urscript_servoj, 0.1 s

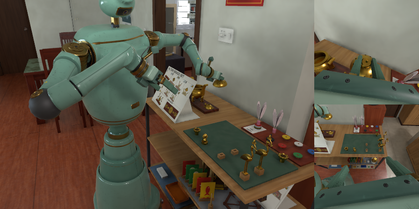R joints 68 54 -49 135 -125 82 -22, 409 -107 416, 38 62 -69, 92 -35 20, 110. L joints 67 87 -94 122 59 -124 -13, 352 588 269, 22 87 -44, 97 -25 0, 27. Torso joints 395. Base. Camera 882 -779 720, -55 73 -41, 80 60 -1
servoj([1.1831, 0.9487, -0.8577, 2.3557, -2.1795, 1.4299, -0.3855]) # right
rq_move(0) # right
servoj([1.1727, 1.5106, -1.6365, 2.1336, 1.0231, -2.1579, -0.2265]) # left
rq_move(192) # left
set_torso([0.395])
set_base([0.000, 0.000, 0.0000])

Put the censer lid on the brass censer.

servoj([1.1830, 0.9496, -0.8574, 2.3567, -2.1797, 1.4301, -0.3850]) # right
servoj([1.1604, 1.6066, -1.6067, 2.1106, 1.2387, -2.2257, -0.0906]) # left
rq_move(255) # left
